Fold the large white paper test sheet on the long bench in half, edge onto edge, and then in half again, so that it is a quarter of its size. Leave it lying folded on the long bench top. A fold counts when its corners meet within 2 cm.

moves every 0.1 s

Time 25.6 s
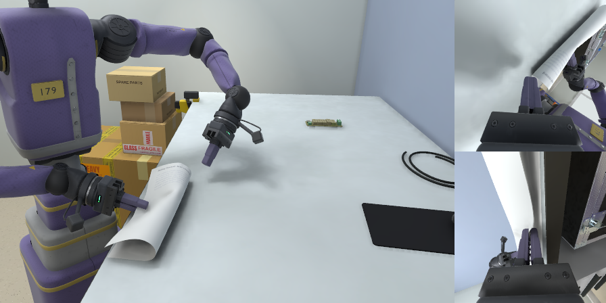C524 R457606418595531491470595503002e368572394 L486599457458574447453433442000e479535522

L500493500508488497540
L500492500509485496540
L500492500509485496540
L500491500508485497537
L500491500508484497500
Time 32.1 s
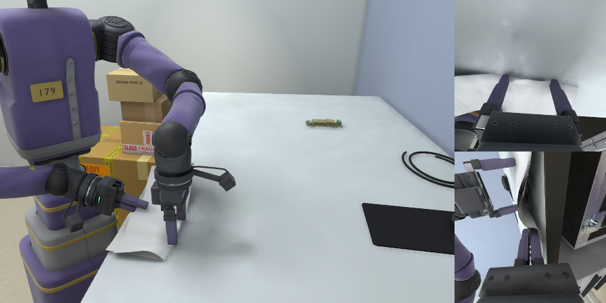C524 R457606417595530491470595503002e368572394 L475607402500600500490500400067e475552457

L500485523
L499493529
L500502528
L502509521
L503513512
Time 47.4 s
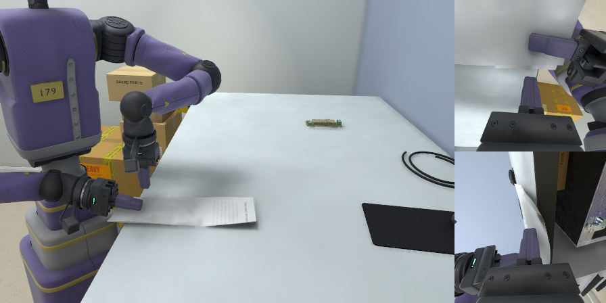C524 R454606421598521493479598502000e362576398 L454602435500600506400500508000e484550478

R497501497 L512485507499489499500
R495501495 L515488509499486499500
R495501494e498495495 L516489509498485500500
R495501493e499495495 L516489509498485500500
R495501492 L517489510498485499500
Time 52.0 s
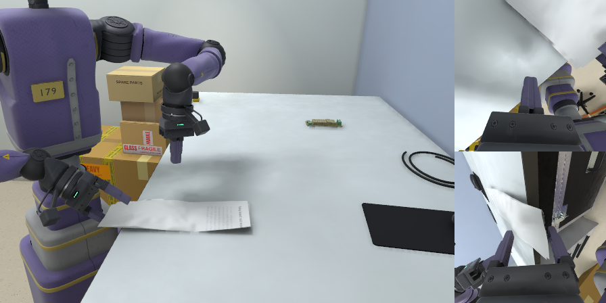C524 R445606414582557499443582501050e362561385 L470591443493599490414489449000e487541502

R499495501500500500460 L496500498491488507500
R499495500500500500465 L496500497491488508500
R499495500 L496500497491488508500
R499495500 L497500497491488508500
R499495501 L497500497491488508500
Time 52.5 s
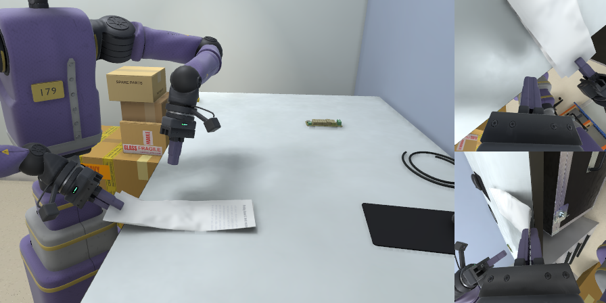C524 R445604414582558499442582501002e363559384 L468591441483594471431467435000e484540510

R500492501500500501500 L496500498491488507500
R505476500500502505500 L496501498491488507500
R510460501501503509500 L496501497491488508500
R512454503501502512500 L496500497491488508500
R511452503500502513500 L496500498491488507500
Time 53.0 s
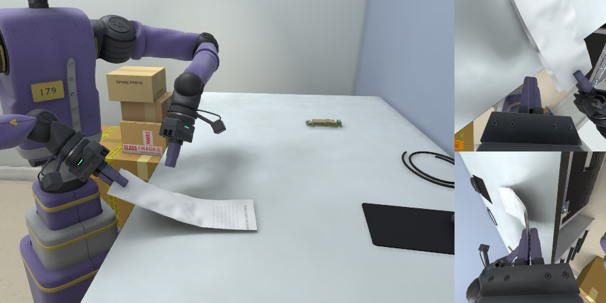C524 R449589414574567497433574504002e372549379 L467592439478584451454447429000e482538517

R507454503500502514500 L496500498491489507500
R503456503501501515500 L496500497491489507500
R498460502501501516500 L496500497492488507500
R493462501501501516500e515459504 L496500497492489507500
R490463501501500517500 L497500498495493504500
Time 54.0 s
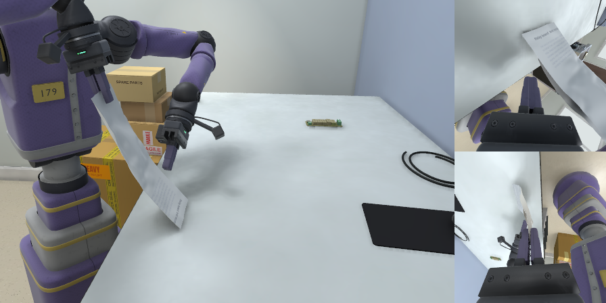C524 R443547416522597498403522507002e389511383 L465593437481571432480429432000e479537521

R476474501502500518500
R477476502501500516500e502482508
R485485501501500510500e501486506
hold
hold
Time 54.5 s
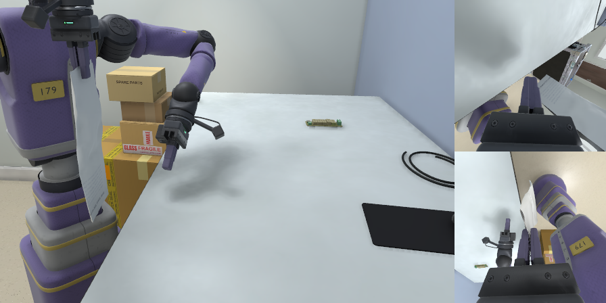C524 R434538417500600500400500507002e390504386 L465592438481571432480429432000e480536521

hold
hold
R498499501 L498499501
hold
hold
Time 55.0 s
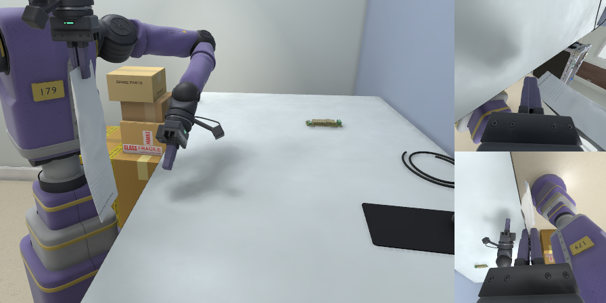C524 R434538417500600500400500507002e390504386 L465592438481571432480429432000e479536521

hold
hold
hold
hold
hold
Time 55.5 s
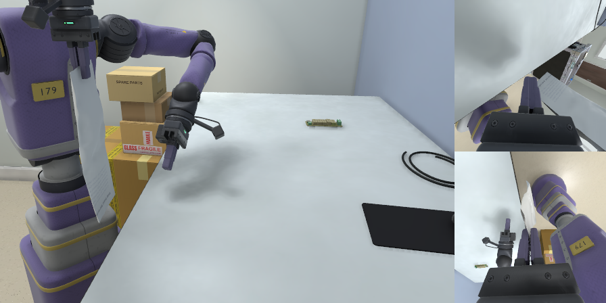C524 R435538417500600500400500507002e390504386 L465592438481571432480430432000e479536521

hold
hold
hold
hold
R503512500
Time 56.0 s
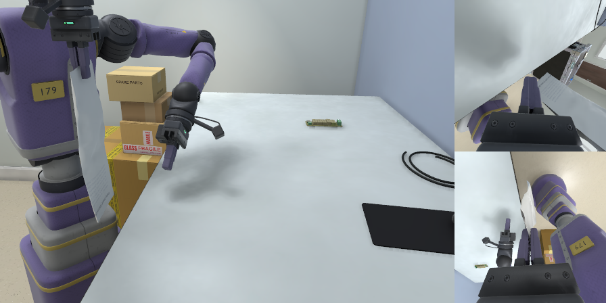C524 R435538417500600500400500507002e390504386 L465592438481571432480430432000e479536521

R509525499
R516525499
R523519499
R530514498499500498500
R536511498499500497500
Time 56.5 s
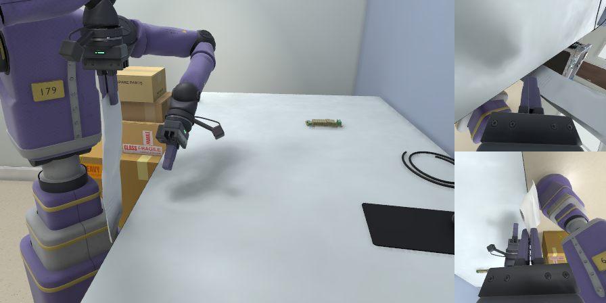C524 R448550416500600500400500507002e398510387 L465592438481571432480430432000e479536521

R538511497499500494500
R538512497499500491500
R537514497499500488500
R536516498499500486500
R535518498499500484500e511512506
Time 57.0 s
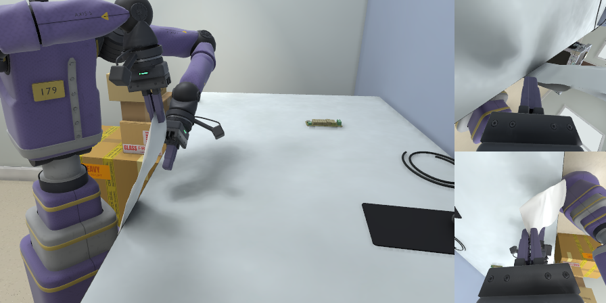C524 R469558414518598498402518507002e408516393 L465592438481571432480430432000e479536521

R535520497499500484500
R533521498499500484500
R532522498499501484500
R531522498499501484500
R530522498499500483500
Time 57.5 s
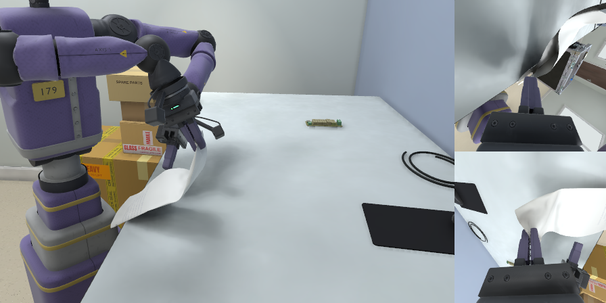C524 R488571413545589497411545507002e413525396 L465592438481571432480430432000e479536521

R528523498499500483500
R527522498499500483500
R525521498498500484500
R524522498499500484500
R523523498499500484500
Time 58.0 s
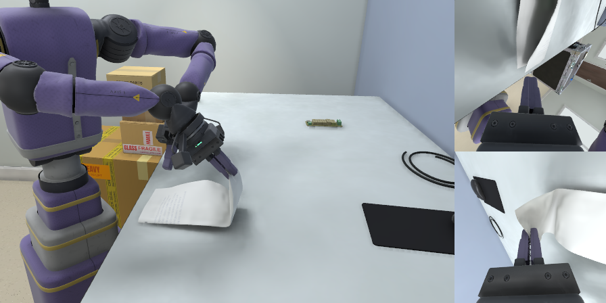C524 R503584412569572495428569505002e416538401 L465592438481571432480430432000e479536521

R520520498499500485500
R510512499499501491500
R501503500
R498499501500500499500
hold
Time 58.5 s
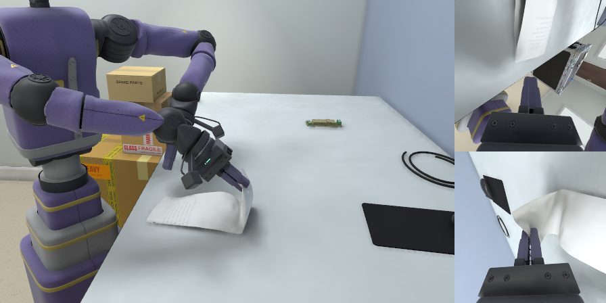C524 R508589411576565494436576505002e418544406 L465592438481571432480430432000e479536521

hold
hold
hold
R496498500
R495498500
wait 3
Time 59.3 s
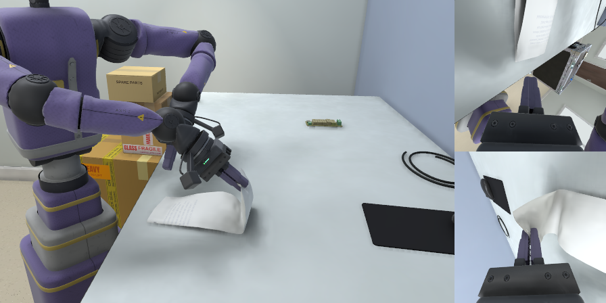C524 R508589411576565494436576505002e417544405 L465592438481571432480430432000e479536521

L514501494496497501500
L530503489493494502500
L535504487493492501500
L534503486494492501500
L527504483494494501500
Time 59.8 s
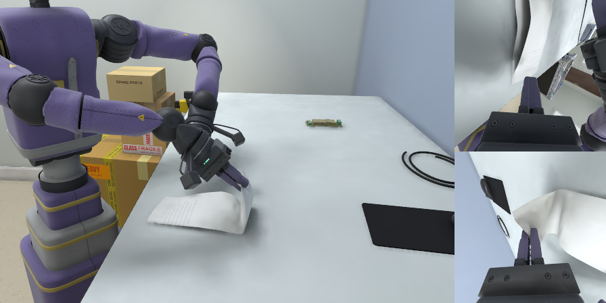C524 R508589411576565494435576505002e417544405 L480594432486563424489423437000e481539518

L518506481495496500500
L509509482
L502511484
L499513490e504510485
L498515496
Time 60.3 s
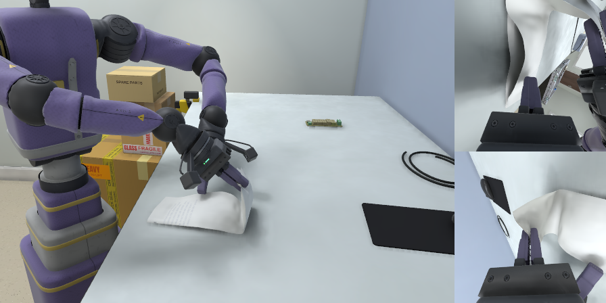C524 R508589411576565494436576505002e417544405 L485600423488560421491420441000e483546510

L498516499
L497515500500499500500
L498509500
hold
hold
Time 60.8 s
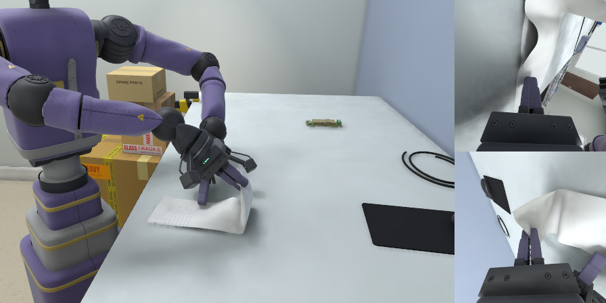C524 R508589411576565494436576505002e417544405 L485606423489559420492419441000e482549509

R498499501
R497497501
R491486501500503501500e499489493
R484475502500505502500
R481470503501506503500
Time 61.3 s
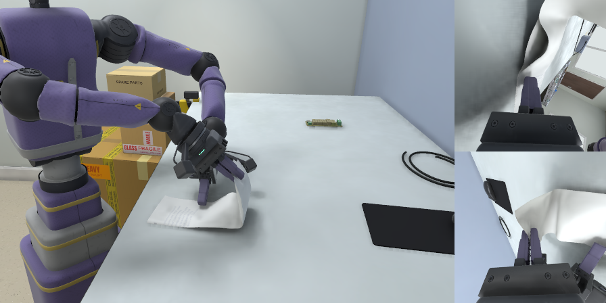C524 R505583412575566491435575507002e416540401 L485606423489559420492419441000e482549509

R481471504501506503500
R480476504500505500500
R479483504499504497500
R477493504498503492500
R475501504497502488500
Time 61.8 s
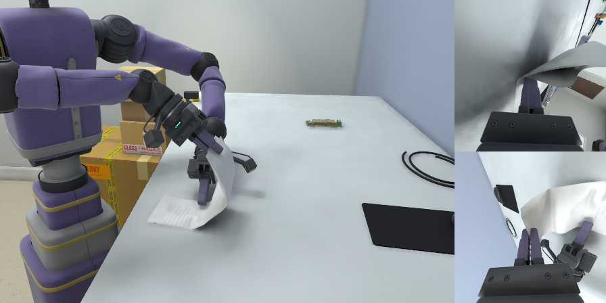C524 R494573414576563484438578512002e409536393 L485606423489559420492419441000e482549509

R474507505497501486500
R474511506498500485500
R475515506498500485500
R476517505497500486500
R478519504497500487500
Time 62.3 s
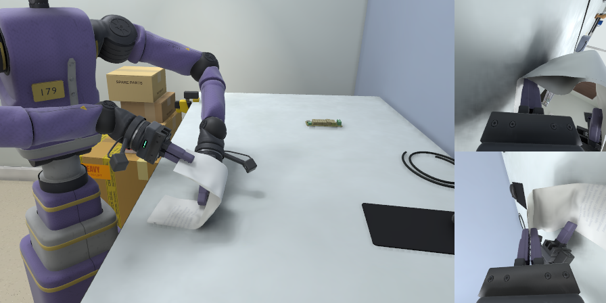C524 R481580416590539481461592508002e397551388 L485606423489559420492420441000e482549509

R480521504498500488500e482527504
R481522504498500489500e483524505
R482522504498500490500
R484521503498500490500
R486520503498500490500
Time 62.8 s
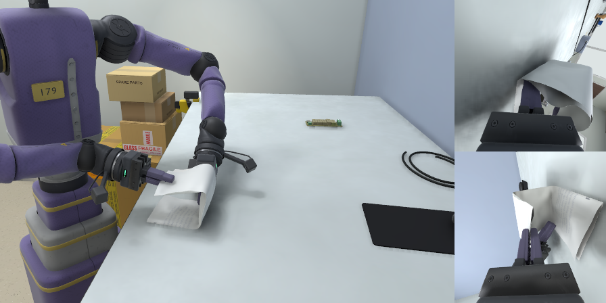C524 R471592418596519480481598504002e387564391 L485606423489559420492420441000e482549509

R488520503498500492500
R490519502498500494500
R493517501499500496500
R496515501
R497514501
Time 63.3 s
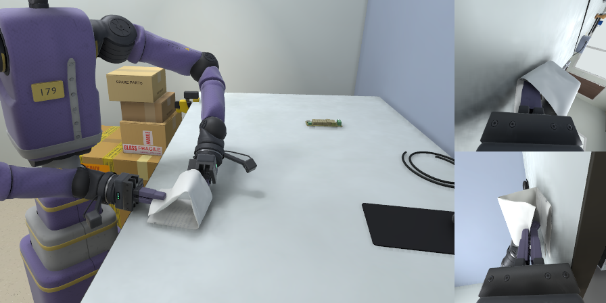C524 R467601419597509480491600502002e383571396 L485606423489559420492420441000e482549509

R497516501 L498502502
R500500500500500500500 L500500499500500500500
hold
R499498500499500497500
hold
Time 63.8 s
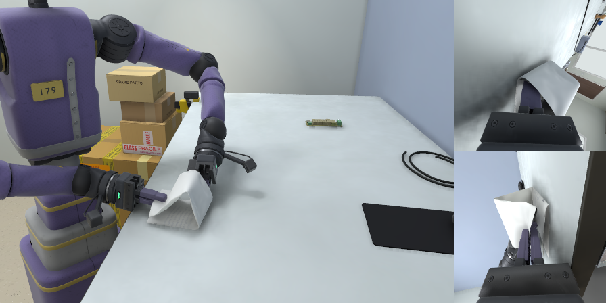C524 R467602419597514480486599503002e383571396 L486606423489559420492419441000e482550508

R499498500 L498500501
R499500500500500499500
R499500500
R499498500
R498496500 L498501501
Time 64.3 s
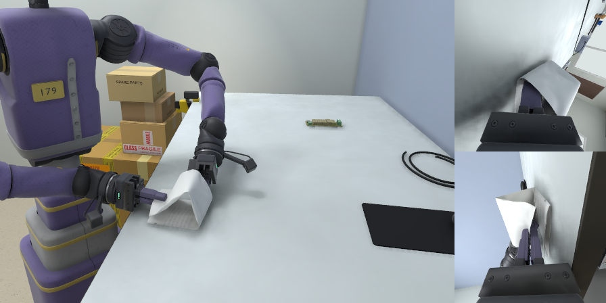C524 R467601419597511480489599502002e383571396 L485606423489559420492419441000e482550509

R495495501 L495501501
R492497501 L491501501
R491499500 L489501501
R491499500 L489501501
R490499501 L489501501
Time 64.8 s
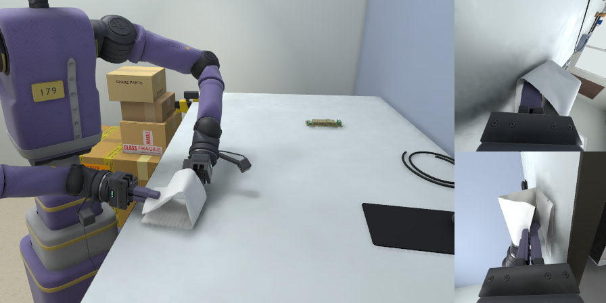C524 R463601419597511480489599502002e380571395 L482606423490559420492419442000e483548509

R490499501 L488501501
R490499501 L487501501
R491500501 L488501501e499503499
R494500501 L492501501
hold
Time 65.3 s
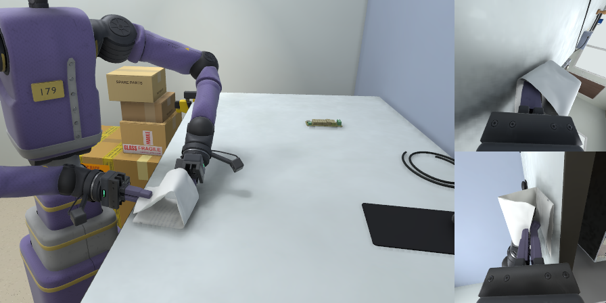C524 R460601420597511480489599502002e377571394 L478606423489559420492419442000e482549510

L497501500
hold
R499499500
hold
R500499499
R500500499
R500500500
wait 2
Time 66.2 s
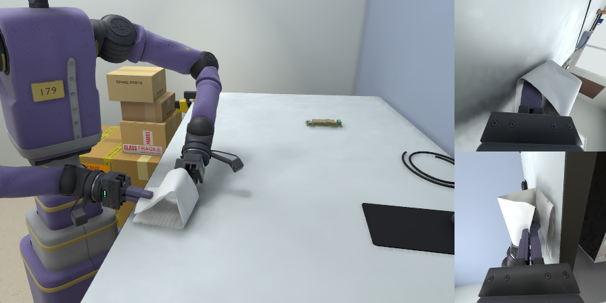C524 R460601419597511480489599502002e377571394 L478606423489559420492419442000e482549510

R499503500500500499500
R498506500
R498507501500500499500
R498507501500500498500
R499508500499500498500
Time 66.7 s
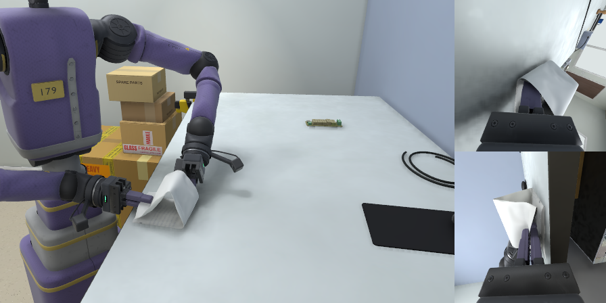C524 R460604420598509480491600502002e378573396 L478606423489559420492419442000e482549510

R499507500
R498504500
L497501502
L499500509501500500500
L501499516
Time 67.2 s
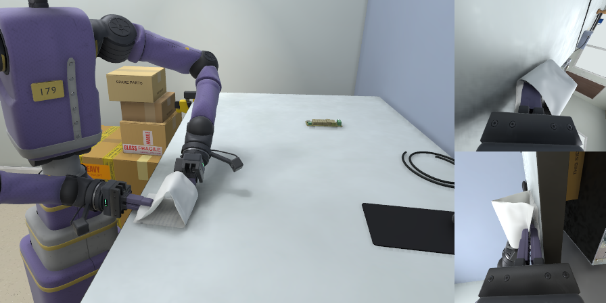C524 R460605420598508480493600501002e378574397 L478606425489559420492419441000e482548510

L503496519503500500500
L507494519504500499500
L511492515506501499500
L515490511508501499500
L519487508511500499500
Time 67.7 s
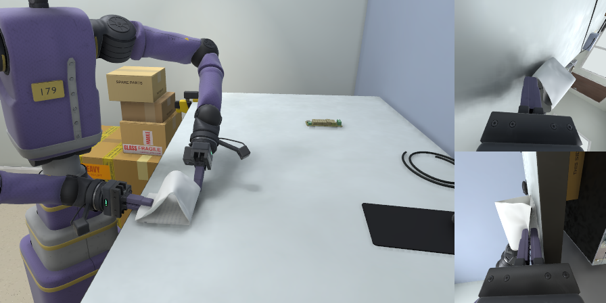C524 R460605420598508480493600501002e378574397 L483603434489566426490425434000e482541515

R498502500500500500500 L520486505512500498500
L513491503508500499500
L504497501
hold
hold
L498499500
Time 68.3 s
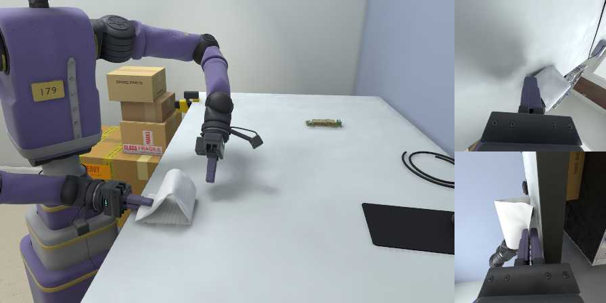C524 R460605420598507480493600501002e378574397 L489599435490575434490433426000e482538515

hold
L497499501504500499500
L495500502511500499500e504497493
L494501503515500499500e506497488
L494501504517500499500
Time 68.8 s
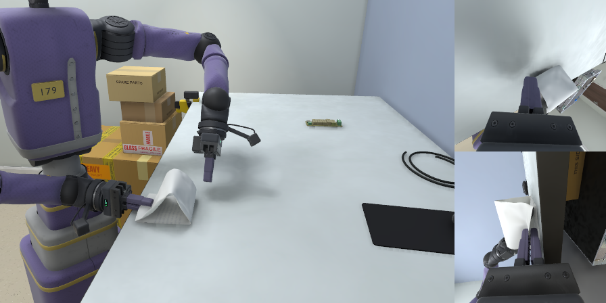C524 R460605420598507480493600501002e378574397 L488600436491585448489447416000e484537513

L494501505518500499500
L494500504517500500500
L494500504517500500500
L494501505517500499500
L494501504517501499500
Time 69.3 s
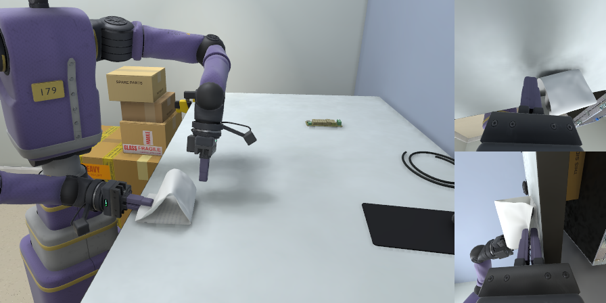C524 R460605420598507480493600501002e378574397 L485600439492597478488477403000e487538504

L494501504517501499500
L494501503515500500500
L492504502512500501500
L491506501508499502500
L491508499505499503500
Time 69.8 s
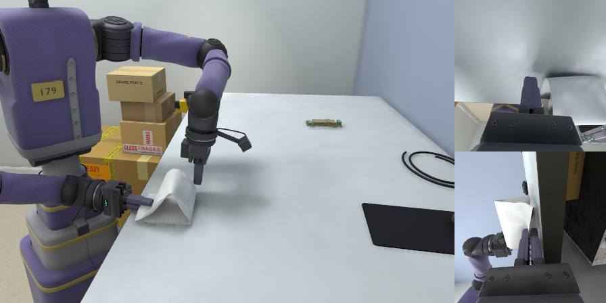C524 R460605420598507480493600501002e378574397 L482603440490599500489499401000e488539494

L492509497502500504500
L494507495501501503500
L497504494
L499501493500502501500
L501499493500503500500
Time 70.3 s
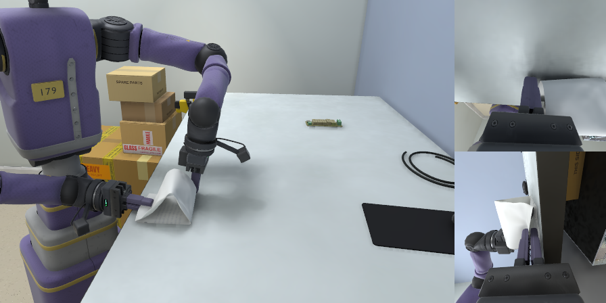C524 R460605420598507480493600501002e378574397 L480606437486599503486501401000e488541489

L501499492499503500500
L502499492499503500500
L502499492500503500500
L501499492500503499500
L501499492500503499500
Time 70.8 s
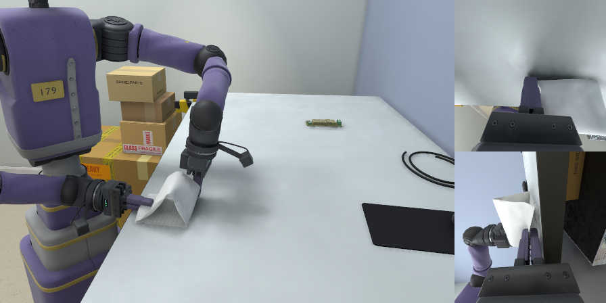C524 R460605420598507479493600501002e378574397 L482606432486599503481501402000e488542485

L501499494500502500500
hold
hold
hold
hold
R498503500501500503500
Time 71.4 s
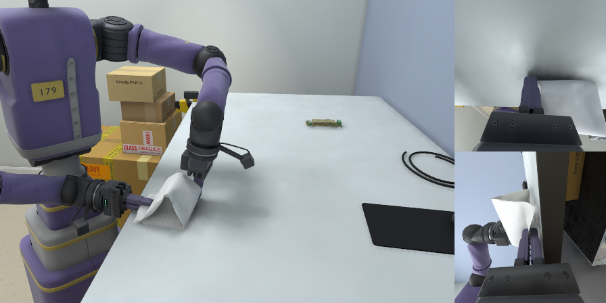C524 R460605419598508479493600502002e378574397 L482606431486599503479500402000e487542483

R498504501501500505500
R498504501501500506500
R498504501501499506500 L499498500
R498504501501499504500 L499494504500500499500
L499488508499500498500
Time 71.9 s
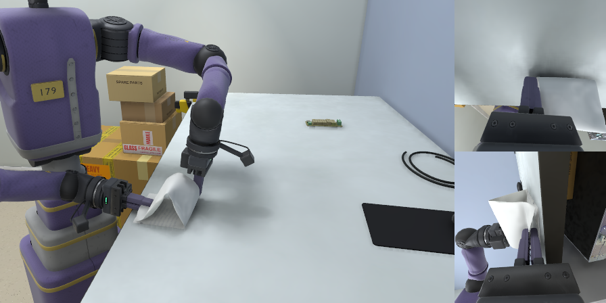C524 R460605419597514480486599503002e378573396 L482604432487599503479500402000e488542484

L499481509499500497500
L498476507500500495500
L495472503499500494500e502485503
L493470499499500494500
L491473494499500495500
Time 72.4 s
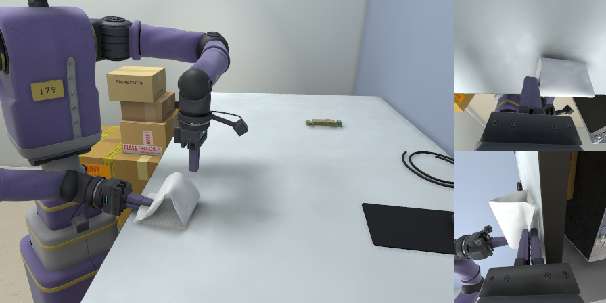C524 R460605420597514480486599503002e378572396 L480590434497600501480500402000e489535489

L489477488500500496500
L486482482
L485487479
L490493486
L496497495499500500500
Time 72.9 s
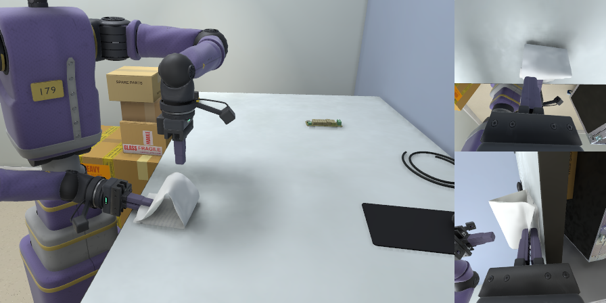C524 R460605420597514480486599503002e378573396 L475583425500600501480501402000e488532479

hold
hold
L499501505493503502500
L498502509487505504500
L498503511484506505500
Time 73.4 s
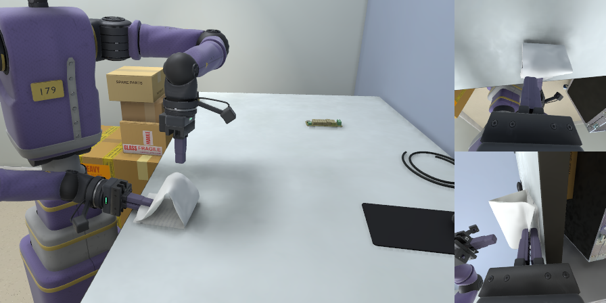C524 R460605420597514480486599503002e378573396 L475584428495599488475487404000e489533486

L498503510484506506500
L498503510484506506500
L498503510484506506500
L498502510484506506500
L498502510485506506500
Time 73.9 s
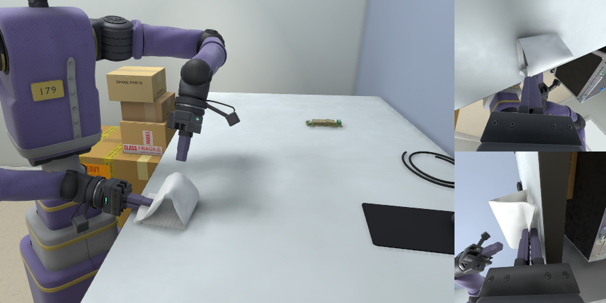C524 R460605420597514480486599503002e378572396 L474585433481589459467455417000e486535506

L498503509485506506500
L498504508484505506500
L497505507484504506500
L497507504484503506500
L497511501484502507500
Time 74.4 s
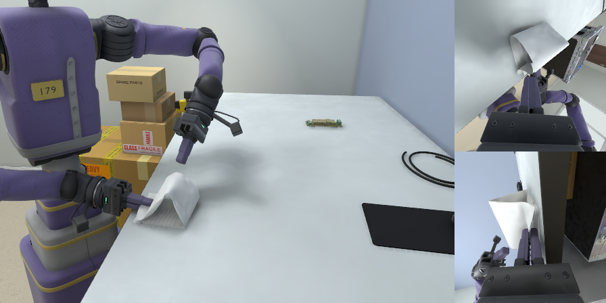C524 R460605420597514480486599503002e378572396 L473589436467570437469429437000e481535518

L497513498484501508500
L496514497484500507500
L496514497484500507500
L497513495486500506500
L496511493488500505500
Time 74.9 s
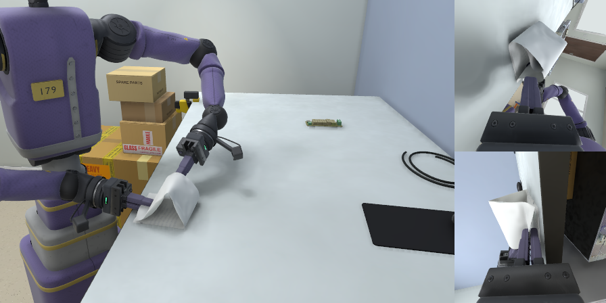C524 R460605420597514480486599503002e378572396 L472597434459545421480411460000e481542517

R498504500501500502500 L494509491491500504500
L492508489495500502500e495522495
L492507487498500501500e496520494
Re503499498 L492506486e498515492
L493504486e498513491
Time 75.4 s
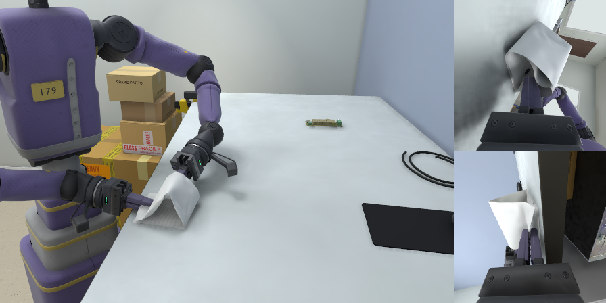C524 R460605420597515480486599503002e378572395 L468601427458538418483407466000e479552513

L495504487e498512491
L499503488
L503502489
L506501491
L508501493
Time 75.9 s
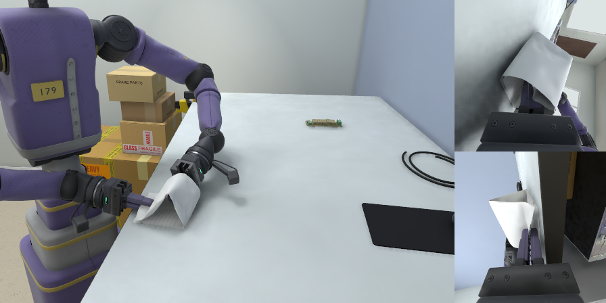C524 R460605420597515480486599503002e378572395 L470603421458538418483407466000e479557508

L509500494e498507493
L509500495
L509501496
L509500496
L509500496e498506494
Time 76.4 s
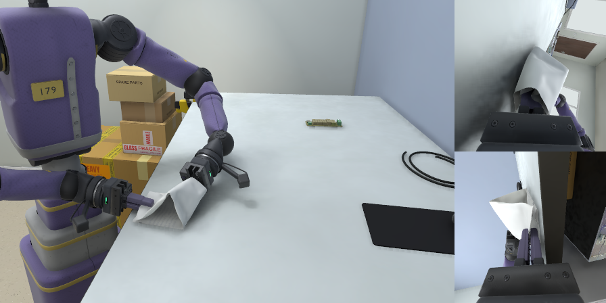C524 R460605420597515480486599503002e378572395 L476603419458538418483407466000e479559505

L509500496
L505500498
hold
hold
L497499504
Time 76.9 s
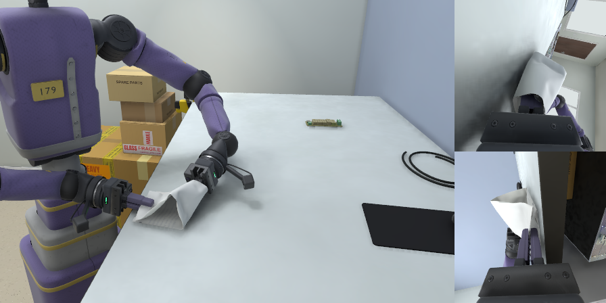C524 R460605420597515480486599503002e378572395 L477604418458538418483408466000e478561503

L495499508
L497496513
L502494517
L506492519e498495514
L508490520
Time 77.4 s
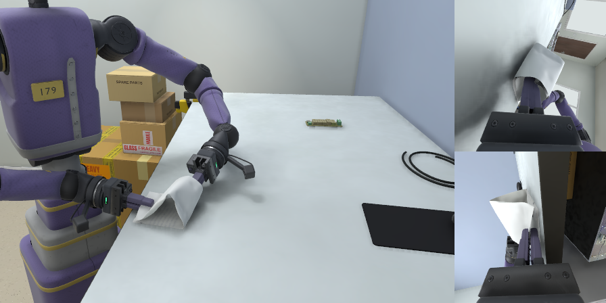C524 R460605420597515480486599503002e378572395 L479601427458538418483408466000e478558510

L508490519501500499500
L506490516503499498500
L504490511507499497500
L502491507511498496500
L501490503514498494500
